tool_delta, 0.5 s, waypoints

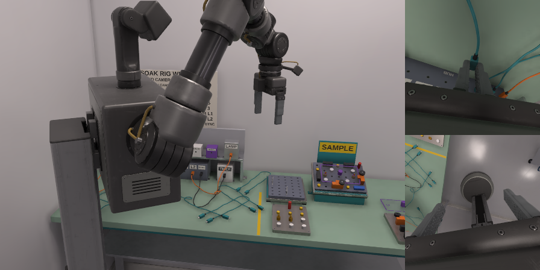R 197 325 1106, 0 100 0, 35 0 -94, 110. L -229 804 1721, -4 98 21, -100 -3 -6, 12. Base. Camera 883, 0 33 94, 100 0 0

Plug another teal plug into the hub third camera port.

R500500500 L448502534508498523488 B500500500
